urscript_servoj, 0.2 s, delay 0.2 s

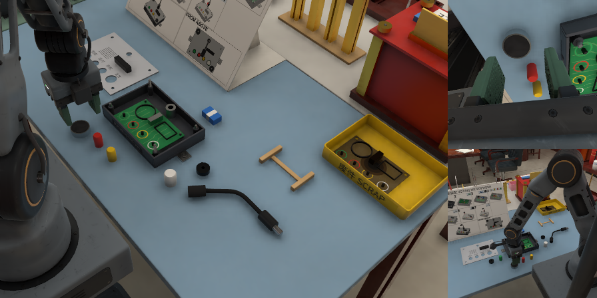R joints -48 23 132 -1 24 -37, 283 244 63, 1 0 -100, 100 -8 1, 51. Torso joints 505. Base. Camera 10 -482 787, 45 48 -75, 76 -65 4
servoj([-0.8311, 0.4077, 2.3072, -0.0096, 0.4219, -0.6527])
rq_move(117)
set_torso([0.505])
set_base([0.000, 0.000, 0.0000])

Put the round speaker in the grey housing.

servoj([-0.8489, 0.4713, 2.3041, 0.0086, 0.3644, -0.7378])
